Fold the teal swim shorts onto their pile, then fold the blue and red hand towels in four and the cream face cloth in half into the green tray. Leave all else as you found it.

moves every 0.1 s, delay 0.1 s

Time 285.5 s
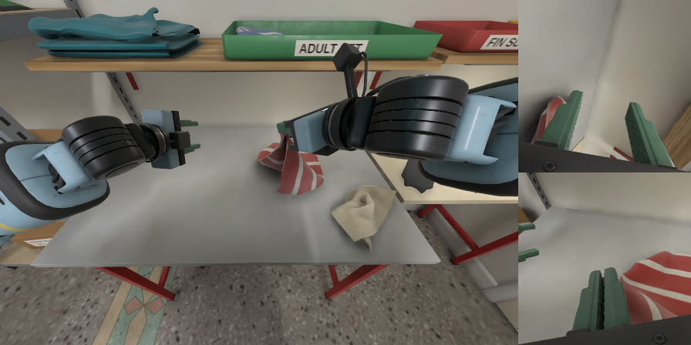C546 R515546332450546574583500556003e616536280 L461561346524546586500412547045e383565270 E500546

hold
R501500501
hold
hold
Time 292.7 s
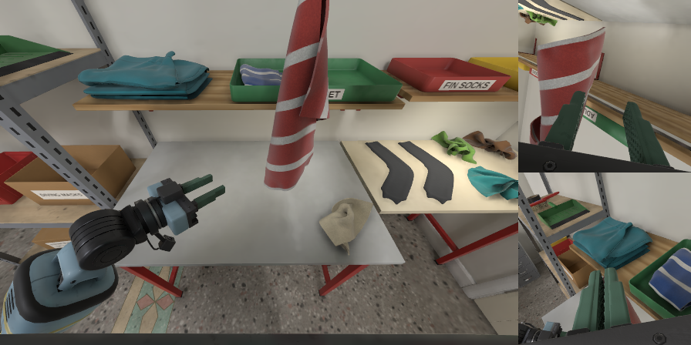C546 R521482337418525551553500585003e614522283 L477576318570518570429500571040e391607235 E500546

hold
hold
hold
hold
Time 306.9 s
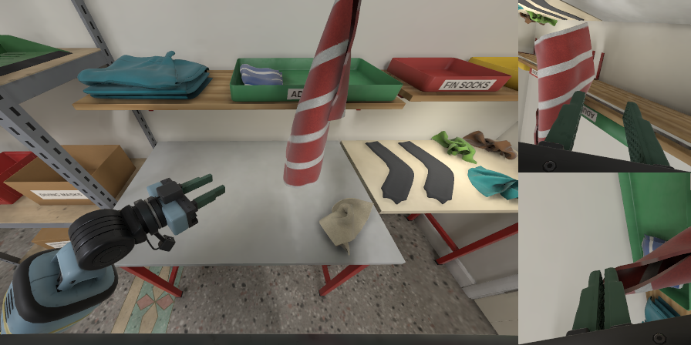C546 R540487343500531595500595469003e600517289 L477576318570518570429500571040e391607235 E500546

hold
hold
hold
hold
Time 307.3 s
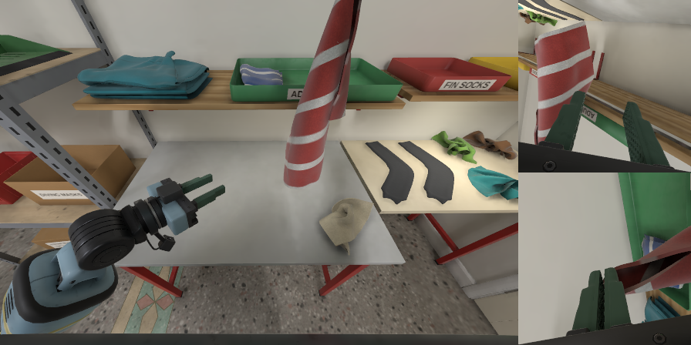C546 R540487343500531595500595469003e600517289 L477576318570518570429500571040e391607235 E500546

hold
hold
hold
hold
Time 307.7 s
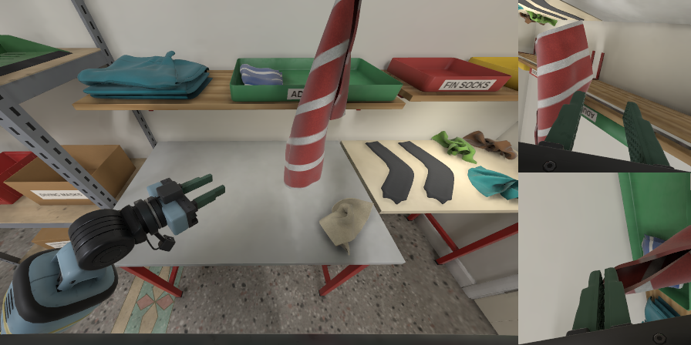C546 R540487343500531595500595469003e600517289 L477576318570518570429500571040e391607235 E500546

hold
hold
hold
hold
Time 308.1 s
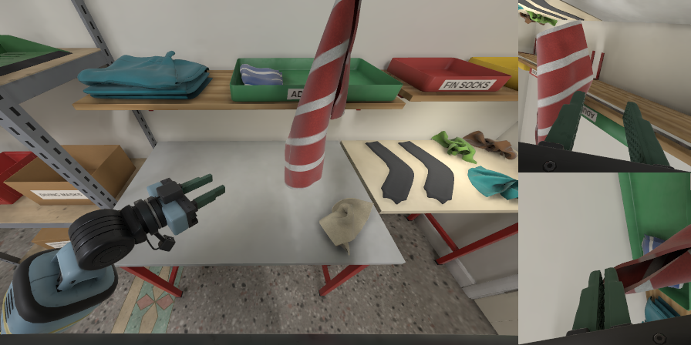C546 R540487343500531595500595469003e600517289 L477576318570518570429500571040e391607235 E500546

hold
hold
hold
hold
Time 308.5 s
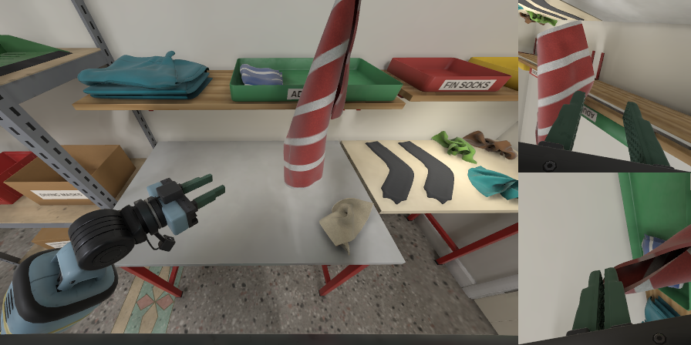C546 R540487343500531595500595469003e600517289 L477576318570518570429500571040e391607235 E500546

R498500499500496501500
R496499499500491501500
R496499499500489500500e511505496
R496500499500489500500
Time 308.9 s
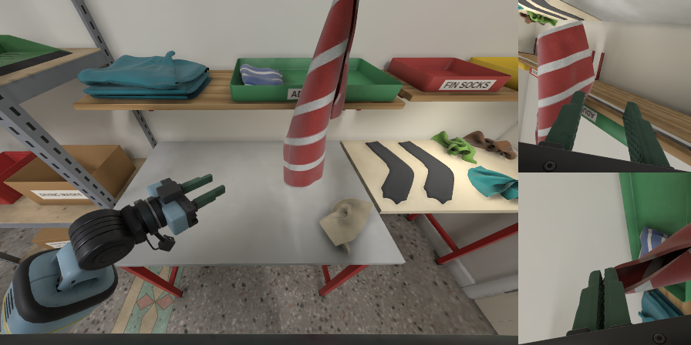C546 R539487342492530595502595470003e601519289 L477576318570518570429500571040e391607235 E500546

R494499499501488500500
R494499499501487501500
R494499498500487501500
R494500498500486500500
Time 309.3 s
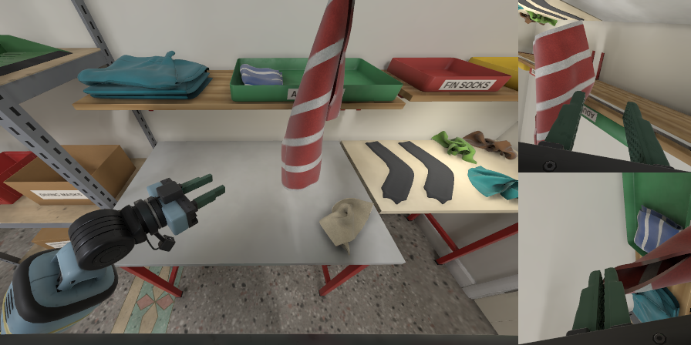C546 R536486342475530592507596471003e606522288 L477576318570518569429500571040e391607235 E500546

R494499498501485500500
R493499498501485501500
R493499498500485501500
R493500498500484500500
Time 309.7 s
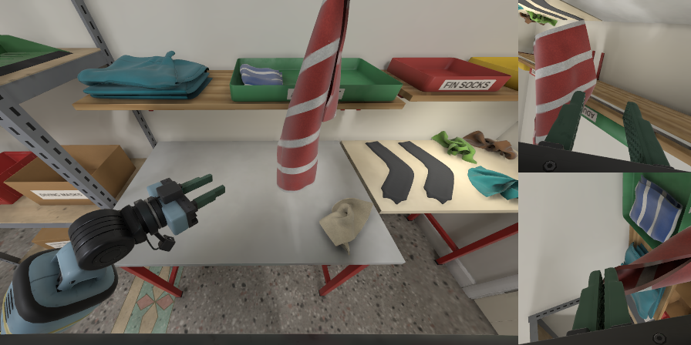C546 R533486341455529585513596475003e609526287 L477576318570518570429500571040e391607235 E500546

R493500498500483500500
R493500497500483500500
R492500497501483501500
R492499497501483501500
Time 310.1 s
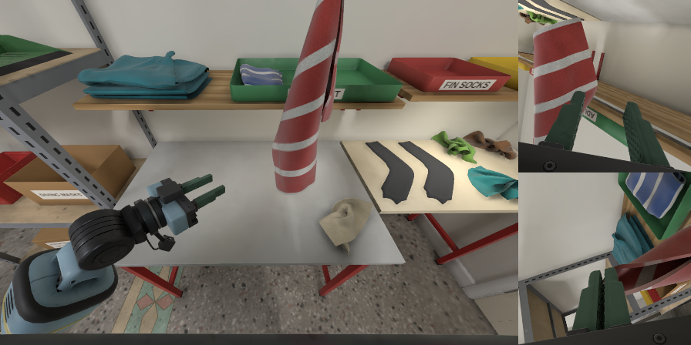C546 R530486340436528571519596479003e610531287 L477576318570518570429500571040e391607235 E500546

R493500497500483501500
R493500497500483501500
R492501497500483500500
R492500496500483500500
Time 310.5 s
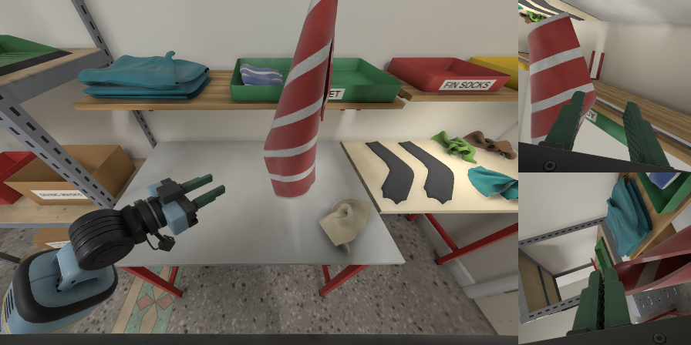C546 R527486338419527553522596485003e608535289 L477576318570518570429500571040e391607235 E500546

R493500496500484500500
R493500497500484501500
R493500497500484501500
R493501496500484500500
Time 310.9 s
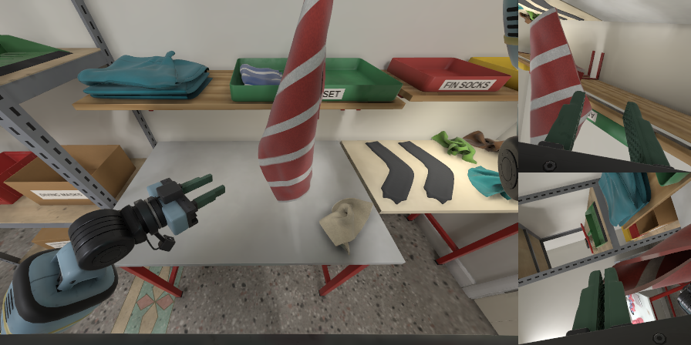C546 R524486337409526531525596491003e603537292 L477576318570518570429500571040e391607235 E500546

R493500496500484500500
R493500496500485500500
R494500496500486500500
R494500496500486500500
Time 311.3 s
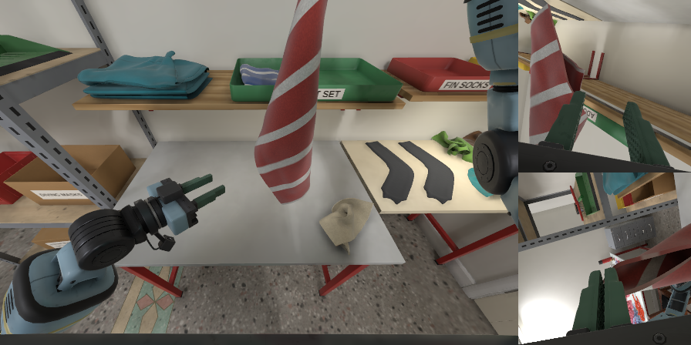C546 R521486335404526509526596497003e596536295 L477576318570518570429500571040e391607235 E500546

R494500497500487500500
R495500497500487501500
R495500496500488501500
R495500497500489500500
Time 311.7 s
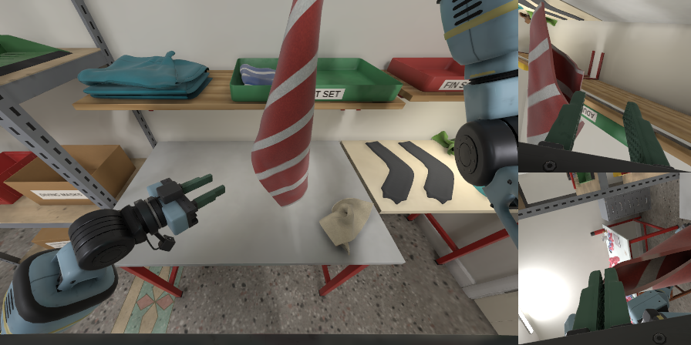C546 R519486334404526490525597503003e589534297 L477576318570518570429500571040e391607235 E500546

R496500497500489500500
R496500497500490500500
hold
hold
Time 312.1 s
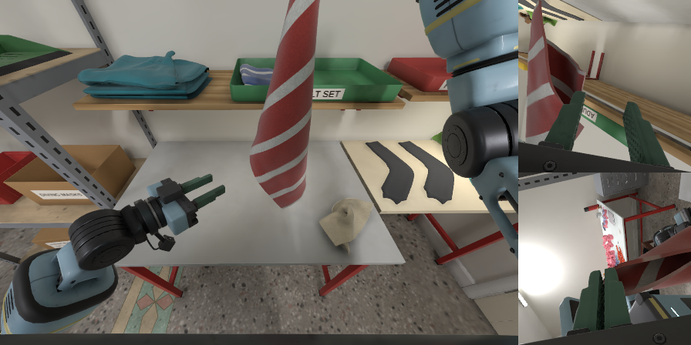C546 R517486333406526476525597507003e583531298 L477576318570518570429500571040e391607235 E500546

R501500500500500500500
hold
hold
hold
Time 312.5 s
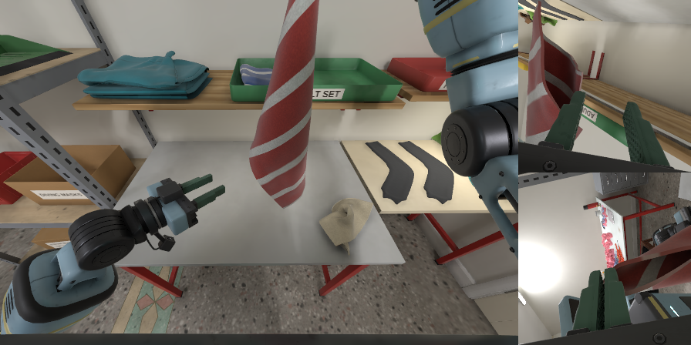C546 R517486333407526475525597507003e582530298 L477576318570518570429500571040e391607235 E500546

hold
hold
hold
hold
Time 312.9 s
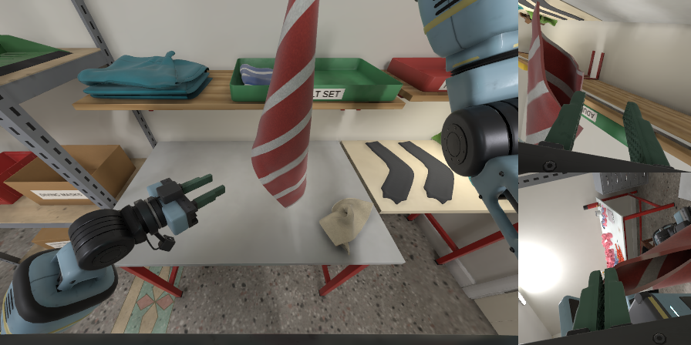C546 R517486333407526475525597507003e582530298 L477576318570518570429500571040e391607235 E500546

hold
hold
hold
hold
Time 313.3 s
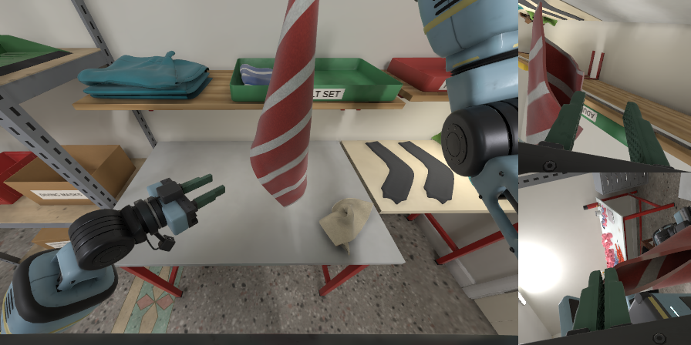C546 R517486333407526475525597507003e582530298 L477576318570518570429500571040e391607235 E500546

hold
hold
hold
hold
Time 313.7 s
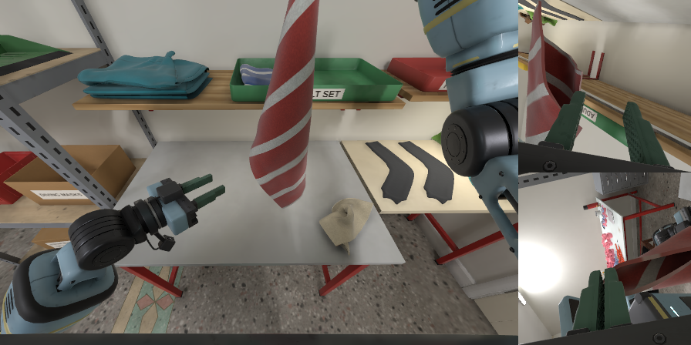C546 R517486333407526475525597507003e582530298 L477576318570518570429500571040e391607235 E500546

hold
hold
hold
hold
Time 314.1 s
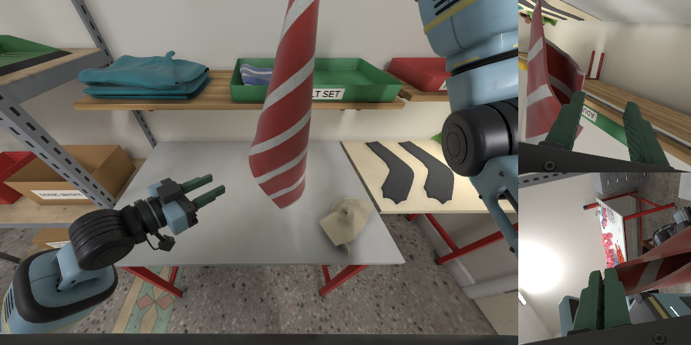C546 R517486333407526475525597507003e582530298 L477576318570518570429500571040e391607235 E500546

hold
hold
hold
hold
hold
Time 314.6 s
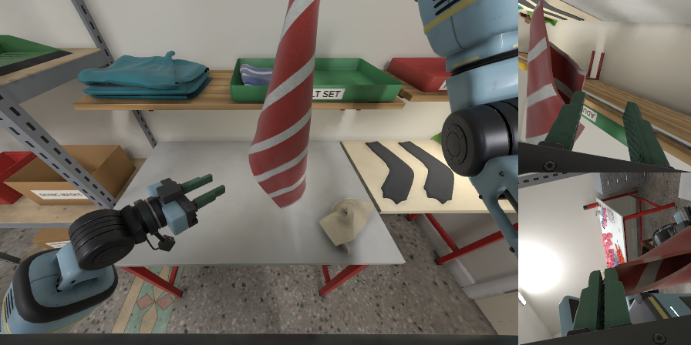C546 R517486333407526475525597507003e582530298 L477576318570518570429500571040e391607235 E500546

hold
hold
hold
L506500508501505499500
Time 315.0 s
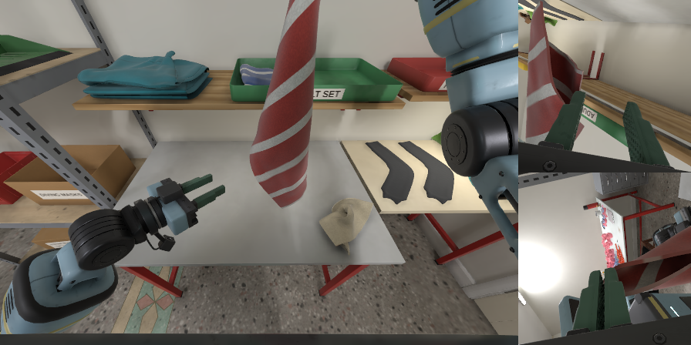C546 R517486333407526475525597507003e582530298 L477576318570518570429500571040e391607235 E500546

L512500517501510499500
L515500523500513499500
L517500525501514499500
L517500526501515499500e500480535
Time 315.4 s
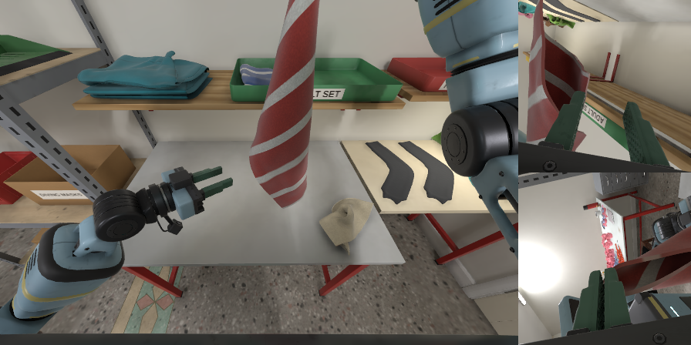C546 R517486333407526475525597507003e582530298 L483576325580516558441500581040e389602244 E500546

L517500526500515499500e507484534
L516500524500513499500
L513500519501511499500
L508499510501507499500
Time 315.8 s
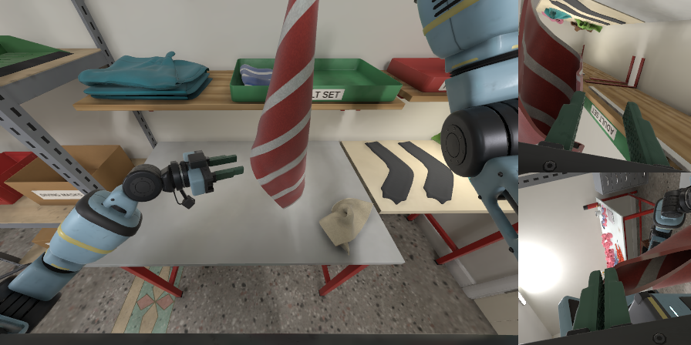C546 R517486333407526475525597507003e582530298 L490576336590515541459500591040e392596258 E500546

L502499503
hold
hold
hold
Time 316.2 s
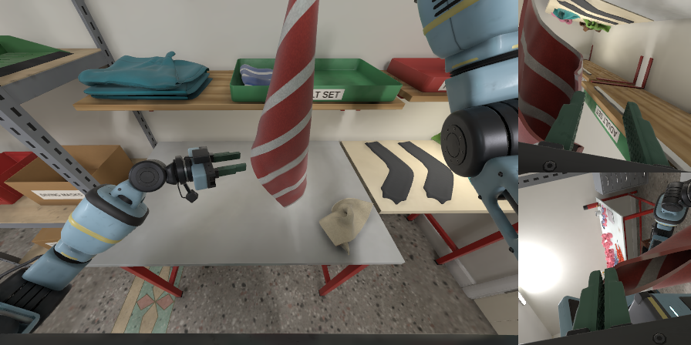C546 R517486333407526475525597507003e582530298 L491576338592514537463500593040e395596262 E500546

hold
hold
L500500500
hold
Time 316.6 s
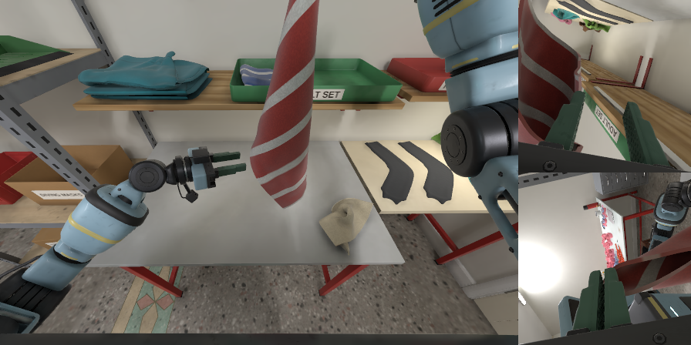C546 R517486333407526475525597507003e582530298 L491576338592514537462500593040e394596262 E500546

hold
hold
hold
hold
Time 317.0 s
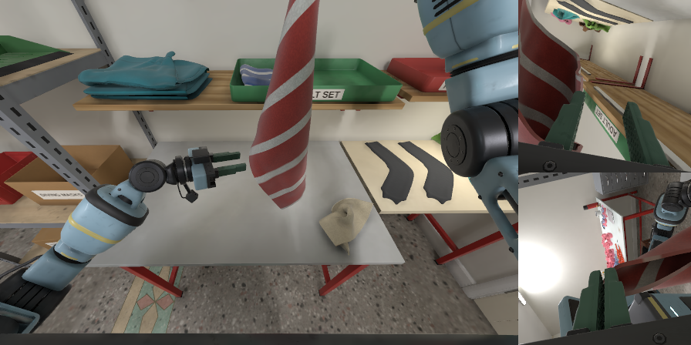C546 R517486333407526475525597507003e582530298 L491576338592514537462500593040e394596262 E500546

hold
hold
hold
hold
L505498497500502500500
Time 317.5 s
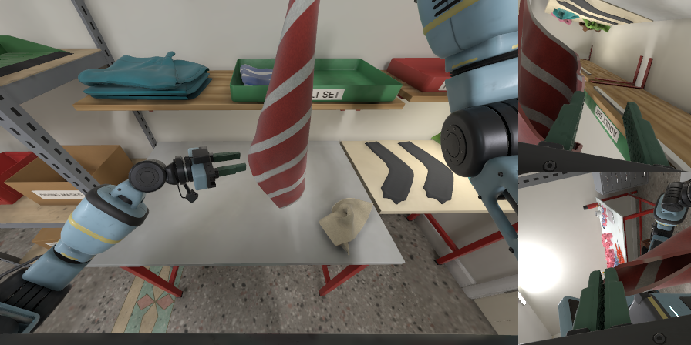C546 R517486333407526475525597507003e582530298 L491576338592514537462500593040e394596262 E500546

L511496494500505500500
R500500500 L515495493500506500500
L517495493500507500500
L518496494500508500500
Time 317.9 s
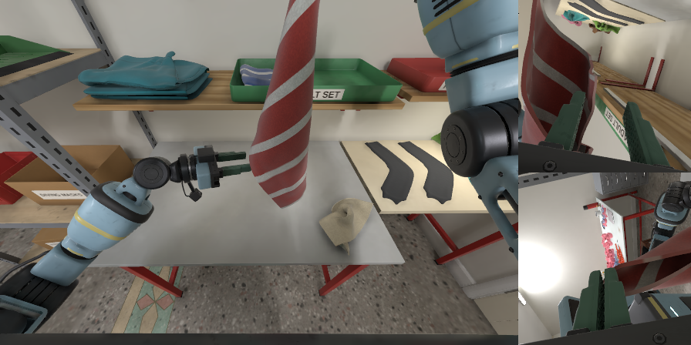C546 R517486333407526475525597507003e582530298 L496574336594514531469500595040e397596264 E500546

L519497496500507500500
L519498498500505500500
L520499499500504500500
L519502502
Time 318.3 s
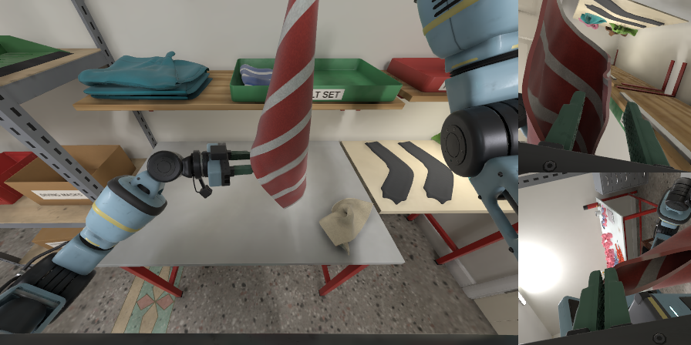C546 R517486333407526475525597507003e582530298 L504573334597514522478500598040e403596269 E500546

L518503503
L515502504
L513503504
L508502503
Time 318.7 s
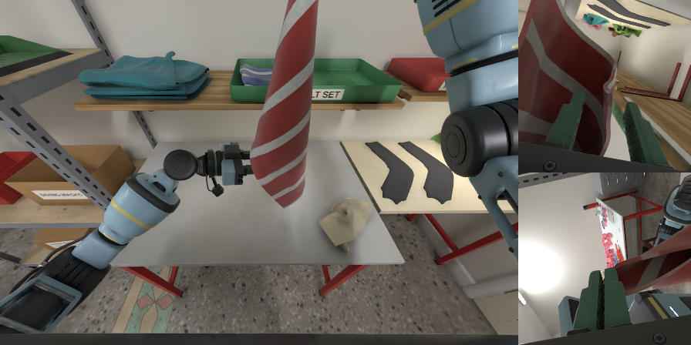C546 R517486333407526475525597507003e582530298 L512574335597514520479500598040e408596272 E500546

hold
hold
hold
hold
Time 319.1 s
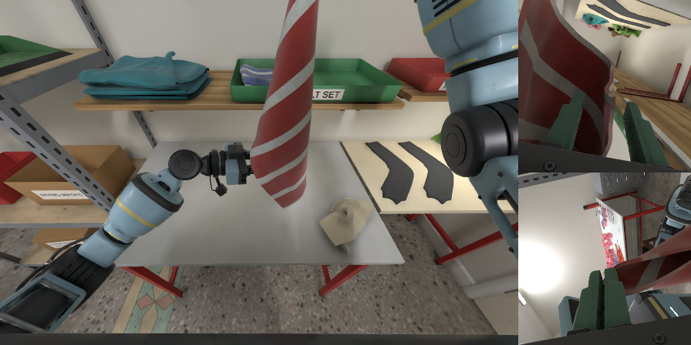C546 R517486333407526475525597507003e582530298 L513574336597514521479500598040e410596273 E500546

hold
hold
hold
hold
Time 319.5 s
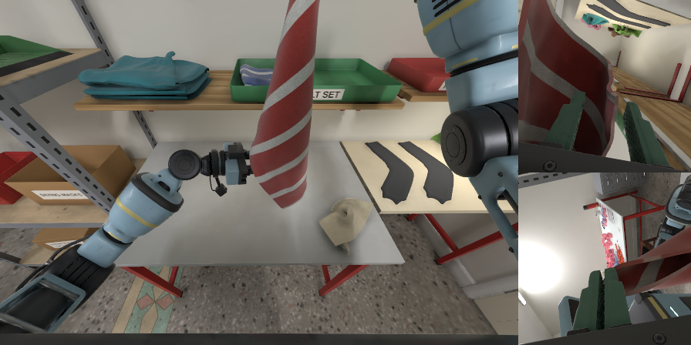C546 R517486333407526475525597507003e582530298 L513574336597514521479500598040e410596273 E500546

hold
hold
hold
hold
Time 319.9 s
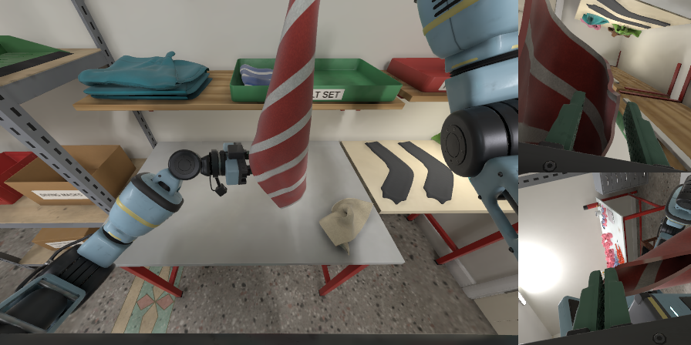C546 R517486333407526475525597507003e582530298 L513574336597514521479500598040e410596273 E500546

hold
hold
hold
hold
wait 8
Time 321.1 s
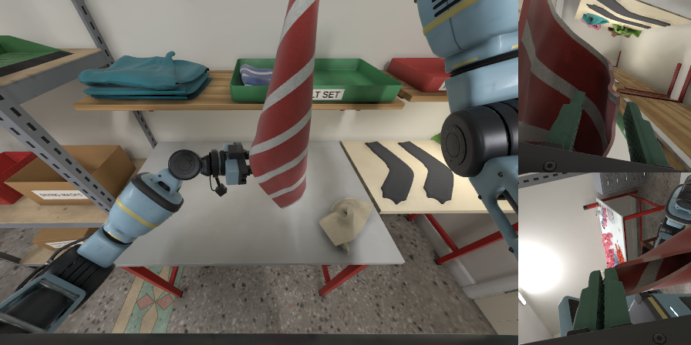C546 R517486333407526475525597507003e582530298 L513574336597514521479500598040e410596273 E500546

hold
hold
hold
hold
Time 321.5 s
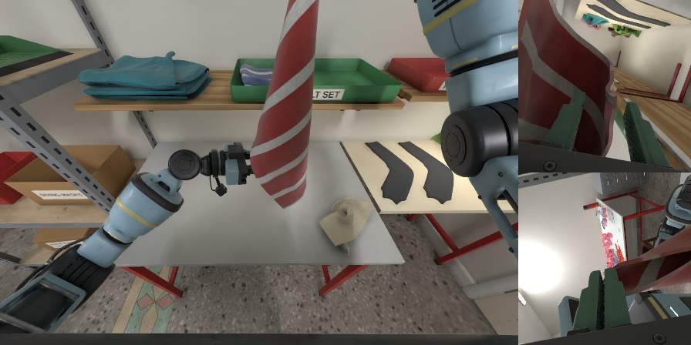C546 R517486333407526475525597507003e582530298 L513574336597514521479500598040e410596273 E500546

hold
hold
hold
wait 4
L500498502
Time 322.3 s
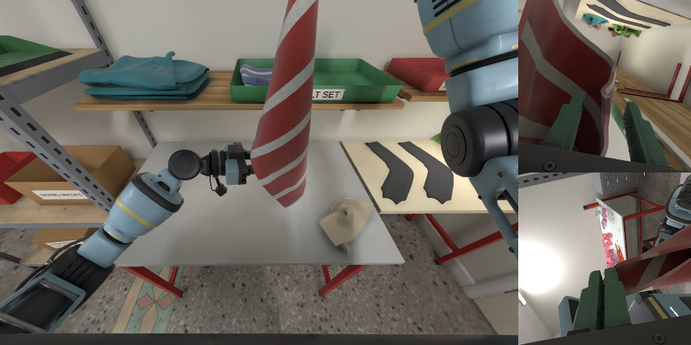C546 R517486333407526475525597507003e582530298 L513574336597514521479500598040e410596273 E500546

L500496504
L500495505
L500495504
L500496503
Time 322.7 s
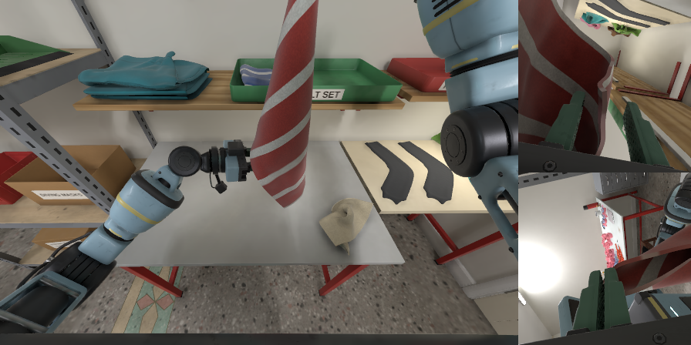C546 R517486333407526475525597507003e582530298 L513573338597514521479500598040e411595274 E500546

hold
hold
hold
hold
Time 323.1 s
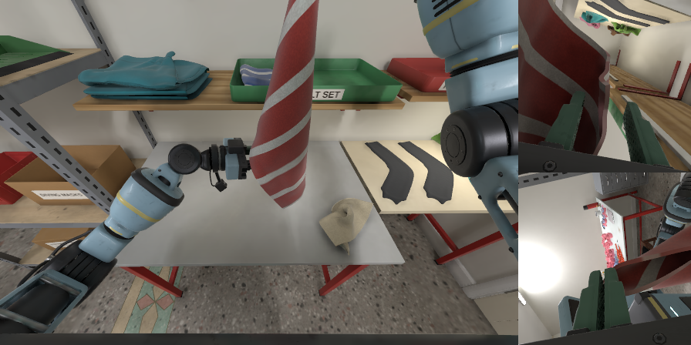C546 R517486333407526475525597507003e582530298 L513572338597514521479500598040e411595275 E500546

hold
hold
hold
hold
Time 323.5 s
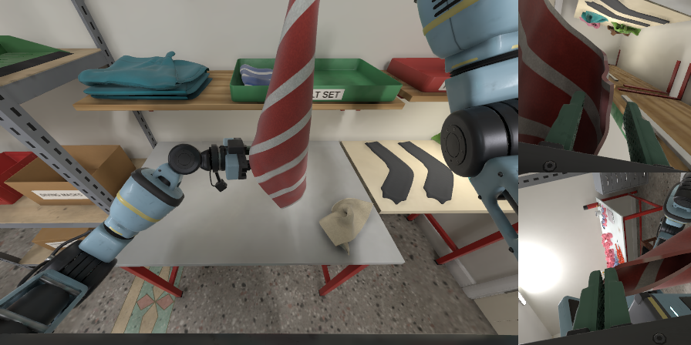C546 R517486333407526475525597507003e582530298 L513572338597514521479500598040e411595275 E500546

hold
hold
hold
L499503497500500500495
L497507495500500500490
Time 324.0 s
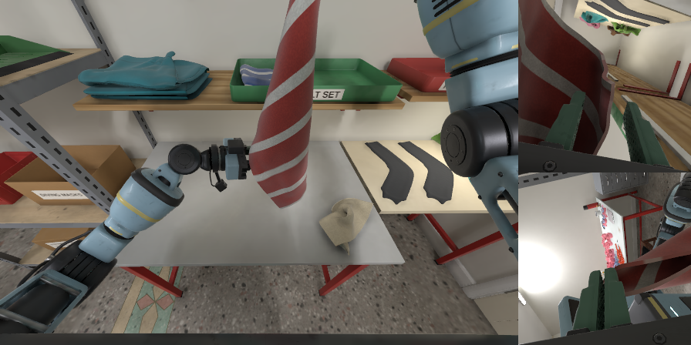C546 R517486333407526475525597507003e582530298 L513572338597514521479500598040e411595275 E500546

L497508495e493501495
L497506495e494500496
L498504497e497501497
Le500501499
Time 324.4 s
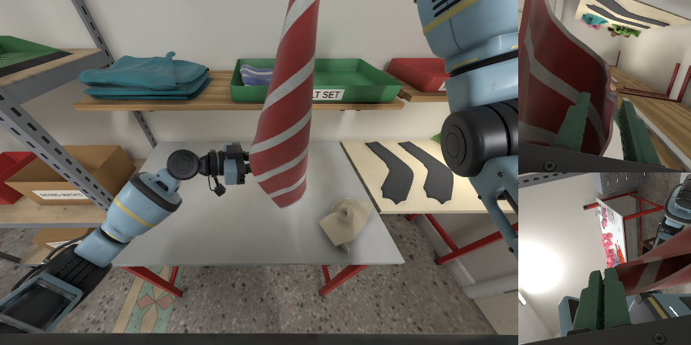C546 R517486333407526475525597507003e582531298 L512575336597514521479500598030e409596273 E500546

hold
hold
hold
hold
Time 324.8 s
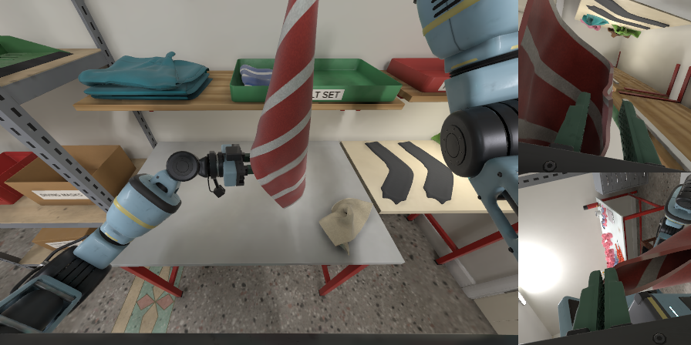C546 R517486333407526475525597507003e582531298 L512576336597514521479500598030e409596272 E500546

hold
L500500500500500500492
hold
hold
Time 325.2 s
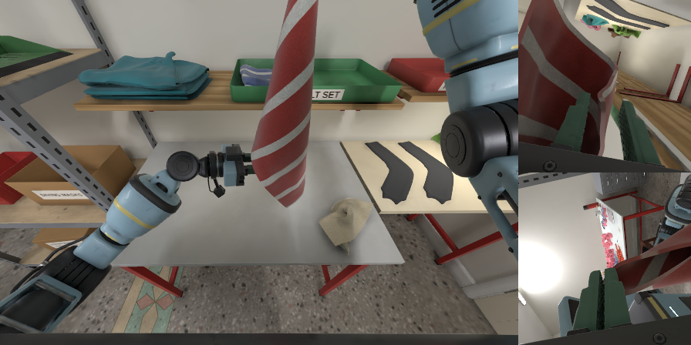C546 R517486333407526475525597507003e582531298 L512576336597514521479500598030e409596272 E500546

hold
L500500500500500500493
hold
L500500500500500500493
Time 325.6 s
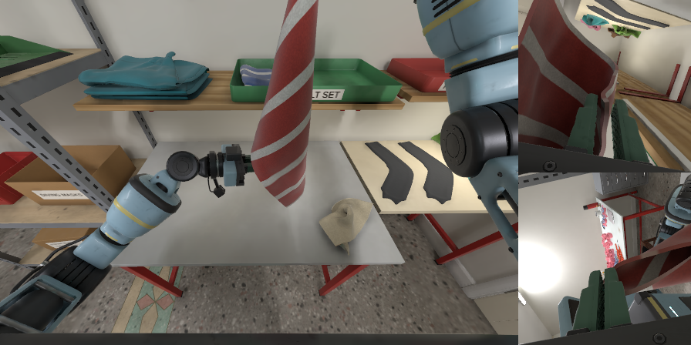C546 R517486333407526475525597507003e582531298 L512576336597514521479500598015e409596272 E500546

hold
hold
hold
L500500500500500500495
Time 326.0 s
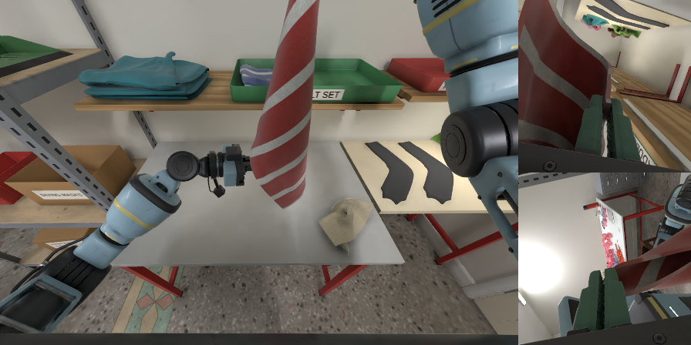C546 R517486333407526475525597507003e582531298 L512576336597514521479500598007e409596272 E500546

hold
hold
hold
hold
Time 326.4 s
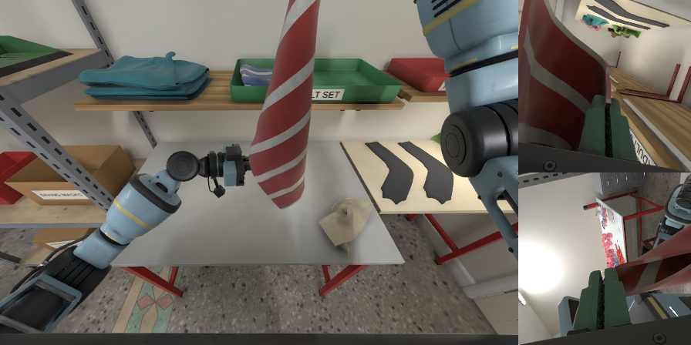C546 R517486333407526475525597507003e582531298 L512576336597514521479500598003e409596272 E500546

hold
hold
hold
hold
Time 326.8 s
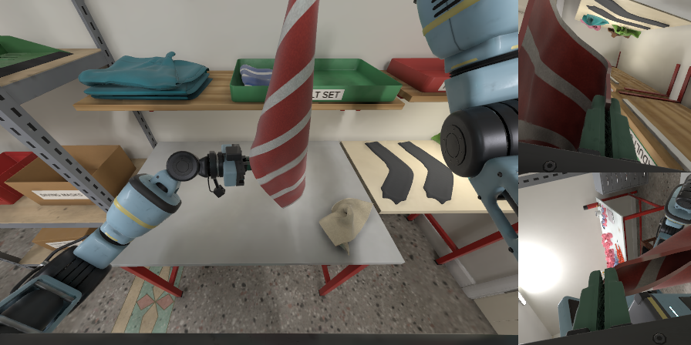C546 R517486333407526475525597507003e582531298 L512576336597514521479500598003e409596272 E500546

hold
hold
hold
hold
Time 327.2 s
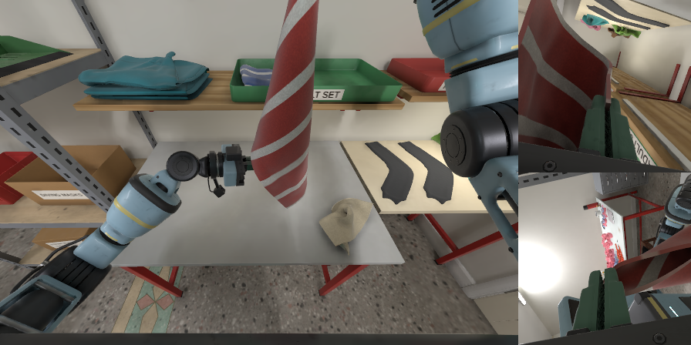C546 R517486333407526475525597507003e582531298 L512576336597514521479500598003e409596272 E500546

R500502500498502499500 L493497499501499503500
R500505500497505498500 L485493498502499506500
R500506499496507498500e513508498 L480491498502499508500
R500506499496507498500 L479490498502499508500
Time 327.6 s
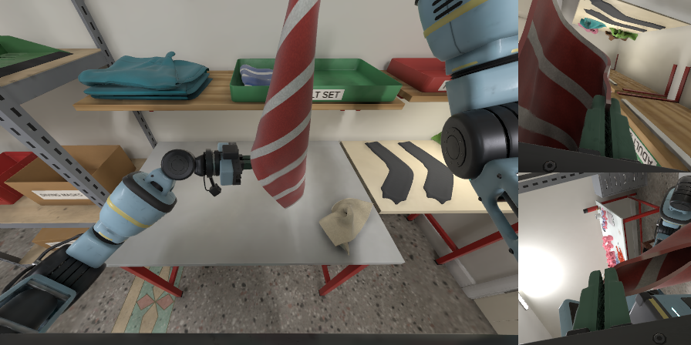C546 R517487333406526478526596504003e583532298 L508574335596518522478498598003e405594272 E500546

R501508500496507498500 L479490498503499509500
R500509500495507498500 L478490498503499509500
R500509499495508498500 L476490498503498509500
R500510498495509498500 L475489498503498510500
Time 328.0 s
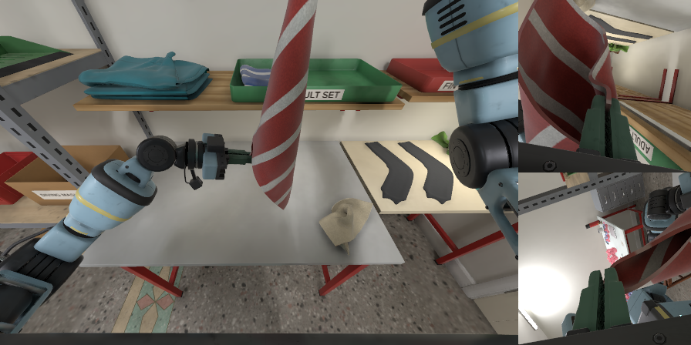C546 R517491333405528487529595494003e588536297 L499570334593529524477491597003e397587273 E500546

R501511498495509498500 L475489497503499510500
R501513498495509498500 L475489496504499511500
R500514498494509497500 L473489496504498511500
R500514498494509497500 L472490496503498511500
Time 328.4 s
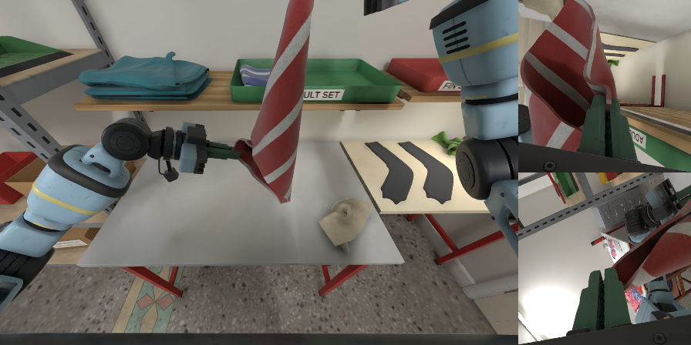C546 R517496332405531497531594483003e594541296 L488566333586541528477483596003e389579272 E500546

R500515498494510497500 L472490496503499511500
R501516498494510497500 L472490496504499512500
R501516497494510497500 L472491495504498512500
R500517496494511497500e518505491 L472491495504498512500
